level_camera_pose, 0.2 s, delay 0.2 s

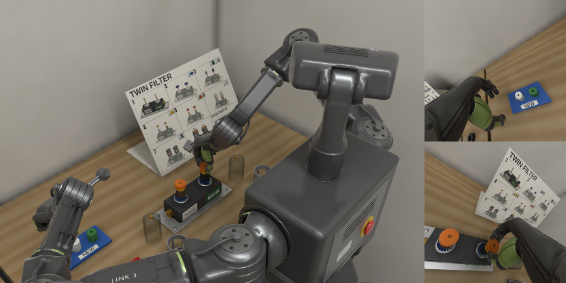R -18 917 1034, 0 100 0, -46 0 89, 25, tips 15 26 124, 23 66 125, 6 66 125, -10 43 56, -22 42 51. L -365 892 762, 0 100 0, 83 0 -55, 47, tips 15 -16 124, 24 -78 125, 6 -77 125, -10 -40 66, -22 -39 60. Base. Camera 1862, 0 62 78, 100 -1 0
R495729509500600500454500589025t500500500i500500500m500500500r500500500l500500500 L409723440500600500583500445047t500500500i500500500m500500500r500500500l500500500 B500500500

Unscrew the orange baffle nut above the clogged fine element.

R496729509499600500404499529010t500519495i499492498m500490496r500499500 L409723441500600500584500445047r500500501l501500500
